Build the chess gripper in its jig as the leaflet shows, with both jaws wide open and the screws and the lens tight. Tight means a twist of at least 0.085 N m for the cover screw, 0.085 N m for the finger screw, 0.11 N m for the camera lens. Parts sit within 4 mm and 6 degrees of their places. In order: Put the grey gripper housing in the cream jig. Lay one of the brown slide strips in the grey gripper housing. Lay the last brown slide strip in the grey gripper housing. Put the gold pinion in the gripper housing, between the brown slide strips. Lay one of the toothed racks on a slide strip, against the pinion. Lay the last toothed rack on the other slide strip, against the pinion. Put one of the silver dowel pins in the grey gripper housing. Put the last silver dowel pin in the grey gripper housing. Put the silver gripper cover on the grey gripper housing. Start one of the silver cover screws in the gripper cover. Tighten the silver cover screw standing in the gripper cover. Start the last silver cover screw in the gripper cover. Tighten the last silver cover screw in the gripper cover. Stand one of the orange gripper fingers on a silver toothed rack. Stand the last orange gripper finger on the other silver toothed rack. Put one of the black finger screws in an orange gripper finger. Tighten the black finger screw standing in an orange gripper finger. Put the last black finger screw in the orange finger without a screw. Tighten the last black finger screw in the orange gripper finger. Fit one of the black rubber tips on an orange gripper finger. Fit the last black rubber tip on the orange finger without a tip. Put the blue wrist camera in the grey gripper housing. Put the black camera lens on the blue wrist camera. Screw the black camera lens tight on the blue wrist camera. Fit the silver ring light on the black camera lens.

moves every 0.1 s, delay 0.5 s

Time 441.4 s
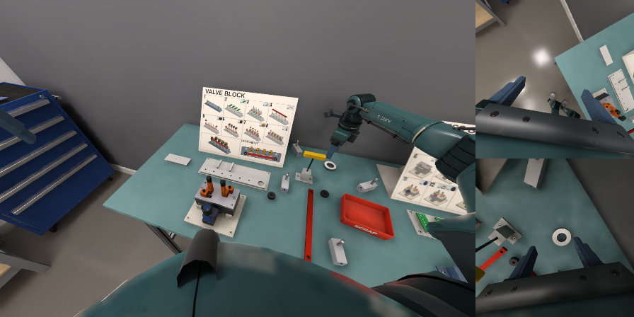C545 R598614373499600498570502571072e609552298 L382548304488596523588500548110e376500218 E490545

hold
R500500500
hold
hold
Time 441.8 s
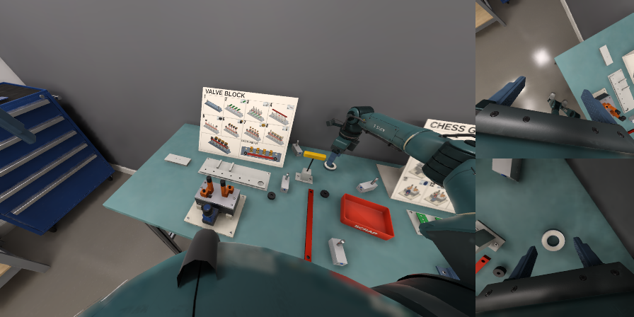C545 R604626374500600498574501567072e607555299 L382548304488596523588500548110e376500218 E490545

hold
R499503499
R499507499
R499513498
R498516498
R498516498
R499513499
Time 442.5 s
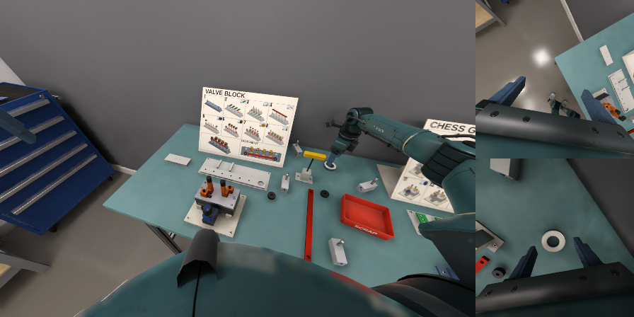C545 R604626374500600498574501567072e607555300 L382548304488596523588500548110e376500218 E490545

R500509499
R501505500
R500502500
hold
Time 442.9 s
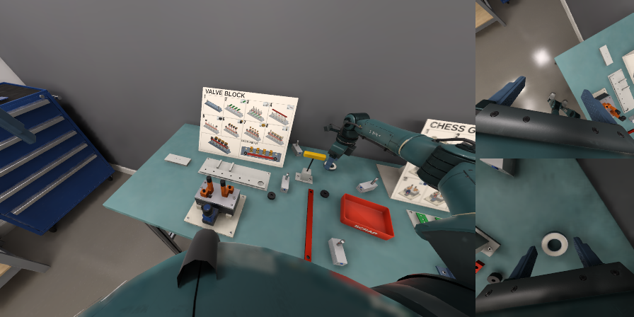C545 R604632373500600498574501567072e606557300 L382548304488596523588500548110e376500218 E490545

R500500500500500500460
R501500500500500500460
R500500500500500500460
R500500500500500500460
